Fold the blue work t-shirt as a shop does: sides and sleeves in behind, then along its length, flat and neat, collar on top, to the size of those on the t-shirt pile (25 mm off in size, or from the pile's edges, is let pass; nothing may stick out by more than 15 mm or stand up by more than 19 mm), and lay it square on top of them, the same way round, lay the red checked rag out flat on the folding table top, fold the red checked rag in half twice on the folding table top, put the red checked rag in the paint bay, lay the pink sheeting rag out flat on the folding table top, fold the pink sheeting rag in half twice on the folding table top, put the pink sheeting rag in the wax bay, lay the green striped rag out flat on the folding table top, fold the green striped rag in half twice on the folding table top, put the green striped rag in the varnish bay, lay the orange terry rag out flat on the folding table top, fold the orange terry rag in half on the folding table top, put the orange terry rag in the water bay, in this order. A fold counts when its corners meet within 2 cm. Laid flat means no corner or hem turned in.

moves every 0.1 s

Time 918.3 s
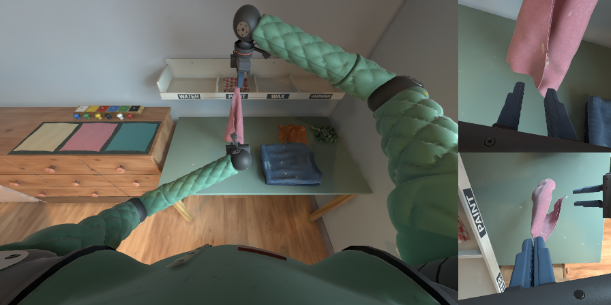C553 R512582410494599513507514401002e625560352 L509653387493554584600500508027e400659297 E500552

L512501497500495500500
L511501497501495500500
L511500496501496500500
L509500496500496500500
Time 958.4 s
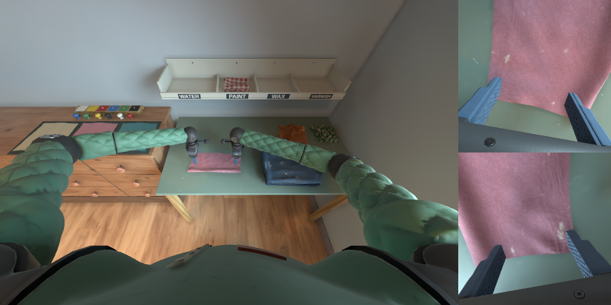C553 R511703398500600499503501600078e615624329 L447703399500600500498500400080e356596328 E500552

R501514498500501500505 L500513498
R501511498500500500500 L500510499
R501508498 L501507499
R500504499501500500497 L501504499e508503505
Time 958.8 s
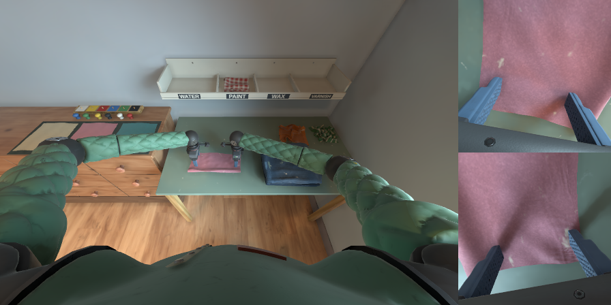C553 R511709398500600499503501600083e614627328 L446709399500600499498499400080e357598327 E500552

hold
R501500499500500500496 L501499500
hold
R501499499
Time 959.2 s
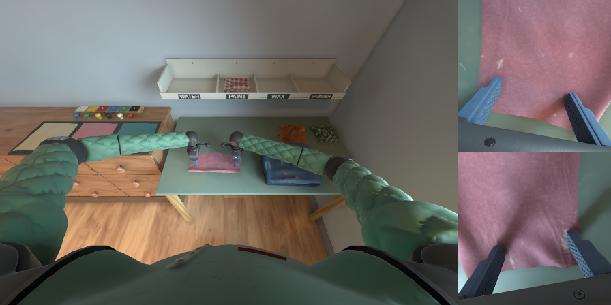C553 R510709398501600500503500600079e614627328 L446710399500600500498500400080e358598328 E500552

hold
hold
R501499499500500500504
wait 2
R501499499500500500496
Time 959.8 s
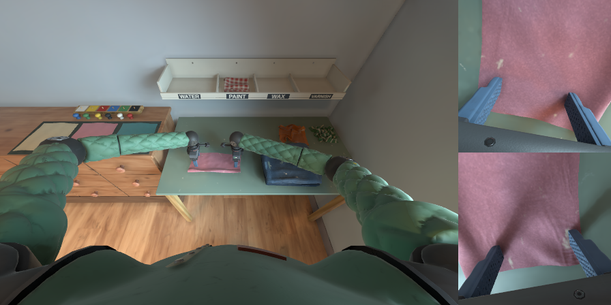C553 R510709398501600500503500600083e614627328 L446710399500600500498500400080e358598328 E500552

R501499500 L501499498500499500500
R502499502500497500500 L502499495500497500500
R503499505500494500500 L503499490500494501500
R504499508500491500500 L505499485500490501500
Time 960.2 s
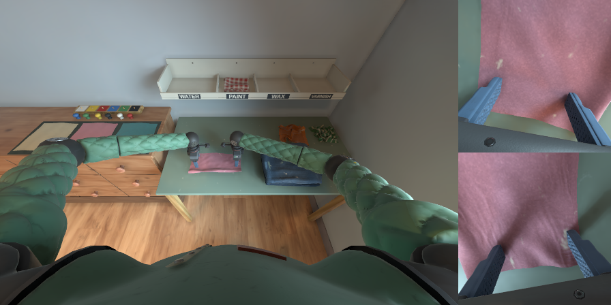C553 R511709399501600500497500600079e613626329 L447710396499600500505500400080e357599327 E500552

R505499510500488501500 L507499481500488500500
R505499511500486501500 L508499481500487500500
R504498511500486500504 L509499481500486500500
R502498510500486500500 L509499482500486500500
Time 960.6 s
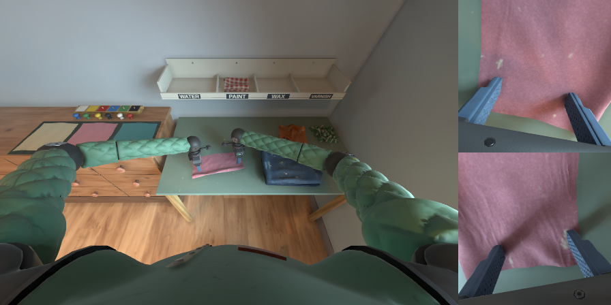C553 R513709404500600500476500597079e613623331 L450710389499600500525501403080e355601324 E500552

R501498510500487500500e490492511 L510499481500487500500
R500498511500487500500 L511499482500487500500
R500498511501487500496 L512499482500487500500e505507501
R500499508500488500497 L512499483500488500500
